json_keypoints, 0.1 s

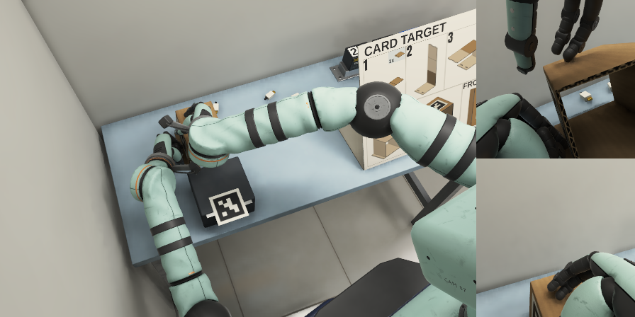R 662 95 109, 53 37 -76, 51 -86 -6, 35, tips 13 15 104, 18 63 105, 3 63 105. L 670 116 12, 15 -50 -86, -96 13 -24, 0, tips 18 -37 67, 14 -42 105, 5 -37 63. Base. Camera 150 275 872, 42 -26 -87, -56 -83 -2
{"right": {"points": [598.8, 50.4, 200.5, 648.4, 118.5, 110.7, 676.6, 71.2, 107.3], "thumb": [12.9, 15.1, 104.3], "index": [17.8, 63.1, 105.4], "middle": [3.1, 62.7, 104.8]}, "left": {"points": [651.6, 175.3, 114.6, 660.3, 117.1, 9.5, 679.5, 114.6, 14.4], "thumb": [17.7, -37.2, 67.3], "index": [14.1, -41.9, 105.1], "middle": [4.9, -36.6, 62.5]}, "base": [0.0, 0.0, 0.000]}

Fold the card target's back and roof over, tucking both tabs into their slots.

{"right": {"points": [599.7, 48.8, 194.8, 647.6, 119.1, 105.3, 677.4, 69.1, 101.0], "thumb": [13.1, 14.9, 104.3], "index": [17.4, 63.2, 105.4], "middle": [1.1, 68.3, 107.0]}, "left": {"points": [651.9, 171.3, 111.8, 660.0, 113.1, 6.7, 679.2, 110.6, 11.5], "thumb": [17.6, -37.4, 67.4], "index": [12.4, -46.2, 105.5], "middle": [4.8, -36.6, 62.4]}, "base": [-0.1, 0.0, 0.000]}
